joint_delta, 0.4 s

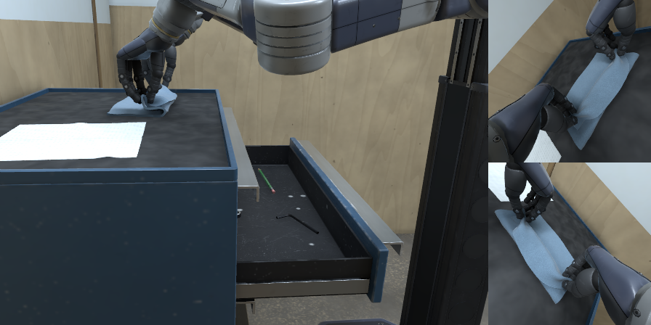R joints 50 69 -68 90 61 -72 10, 580 -212 238, 3 2 -100, 93 38 4, 2, tips 13 34 125, 21 51 126, 3 50 127, -12 47 122, -27 49 109. L joints 14 77 -75 78 53 -68 34, 590 -34 238, 4 -2 -100, -88 47 -4, 2, tips 15 -36 125, 21 -54 126, 4 -52 127, -12 -47 122, -27 -49 109. Torso joints 585. Camera 471 818 373, -10 -95 -31, -100 9 2

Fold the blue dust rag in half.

R504498495502499505500498t503515495i499493497m501495498r500500500l499500500 L502496498502496503502498t501484495i500508497m500506497r500500500l500499500
